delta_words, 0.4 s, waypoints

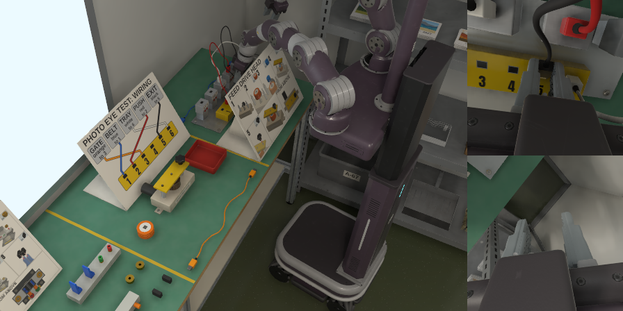R 164 1187 1888, -23 94 27, -43 -35 83, 40. L 38 1384 1727, -20 98 10, 45 0 89, 17. Base. Camera 1456, 1 73 68, 100 -1 0

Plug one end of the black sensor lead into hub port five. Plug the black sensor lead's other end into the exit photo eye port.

R right 0 L right 2 down 4 away 5 close 17 B500500500
